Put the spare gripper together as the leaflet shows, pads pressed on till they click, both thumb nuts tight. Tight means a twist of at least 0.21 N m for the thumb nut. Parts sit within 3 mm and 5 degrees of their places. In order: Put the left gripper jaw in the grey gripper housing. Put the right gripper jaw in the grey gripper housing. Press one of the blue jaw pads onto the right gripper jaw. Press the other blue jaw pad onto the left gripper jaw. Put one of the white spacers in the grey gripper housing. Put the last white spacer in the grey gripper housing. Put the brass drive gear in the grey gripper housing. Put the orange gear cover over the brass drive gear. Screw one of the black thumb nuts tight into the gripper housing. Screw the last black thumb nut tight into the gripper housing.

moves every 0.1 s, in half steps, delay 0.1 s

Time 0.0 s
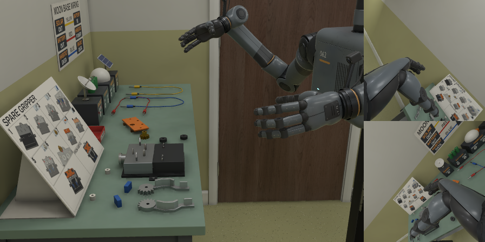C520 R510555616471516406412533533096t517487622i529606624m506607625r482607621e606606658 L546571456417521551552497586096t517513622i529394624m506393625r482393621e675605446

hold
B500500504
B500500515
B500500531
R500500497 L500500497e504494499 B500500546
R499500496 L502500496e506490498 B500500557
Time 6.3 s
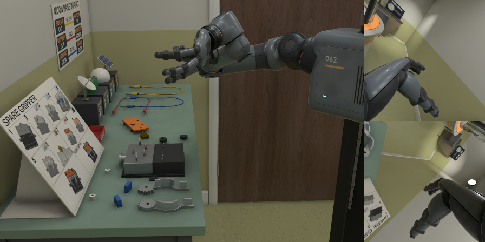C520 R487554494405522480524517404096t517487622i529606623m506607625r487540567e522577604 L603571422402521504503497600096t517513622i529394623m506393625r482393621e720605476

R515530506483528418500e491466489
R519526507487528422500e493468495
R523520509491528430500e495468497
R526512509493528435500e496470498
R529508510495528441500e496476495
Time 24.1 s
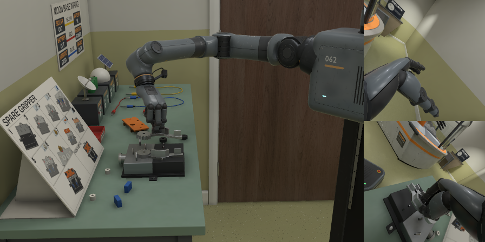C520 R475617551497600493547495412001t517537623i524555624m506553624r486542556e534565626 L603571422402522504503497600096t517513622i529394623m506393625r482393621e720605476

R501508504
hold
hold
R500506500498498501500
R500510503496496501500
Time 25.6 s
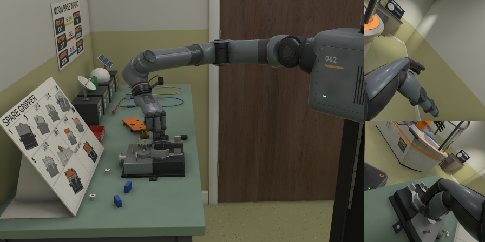C520 R475623552502600493548493413001t517537623i524555624m506553624r486542556e533571624 L603571422402522504503497600096t517513622i529394623m506393625r482393621e720605476

R500510500
R500514500499502498500
R500516500
R502512499500502500500
hold
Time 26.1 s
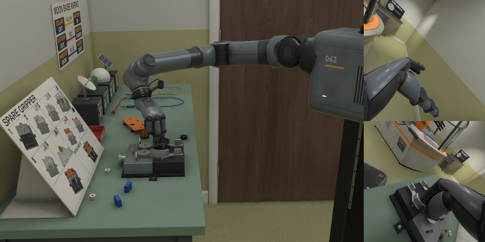C520 R475626552503600492547492412001t517537623i524555624m506553624r486542556e533573623 L603571422402522504503497600096t517513622i529394623m506393625r482393621e720605476

R500500500
hold
hold
hold
Rt501511496i499493497m500494497
R500496500t501500500i500499500m500499500
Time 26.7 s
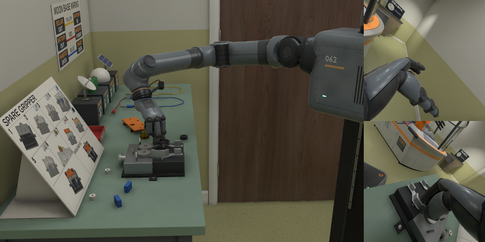C520 R475626552502600492547492412001t517537623i524555624m506553624r486542556e533573623 L603571422402522504503497600096t517513622i529394623m506393625r482393621e720605476

R500494500t500499500i500501500m500501500
R500492500t500499500i500502500m500502500
R500488500t500499500i500502500m500502500
R501480502t500498500i500503500m500503500
R502458499t500491500i501509500m500510500r500499504
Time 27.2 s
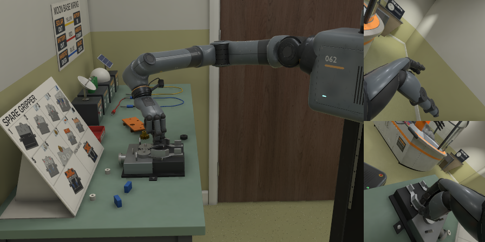C520 R475624552502600492547492412006t517534623i524557625m506556625r486542556e533572623 L603571422402522504503497600096t517513622i529394623m506393625r482393621e720605476

R502438499t500490500i501511500m500512500r500498506e501470504
R500424500t500493500m500510500r500497507e498462501 Le500500500
R500424500r500499506e497464500
R500436500i500502500r500500504
R498452501r500501503
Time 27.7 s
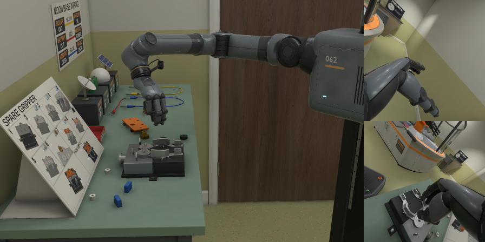C520 R476607552502600492547492412027t517525623i525568625m506569625r487540564e533564624 L603571422402521504503497600096t517513622i529394623m506393625r482393621e720605476

R498474501
Rr500500501
hold
hold
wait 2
R500500500502502499500
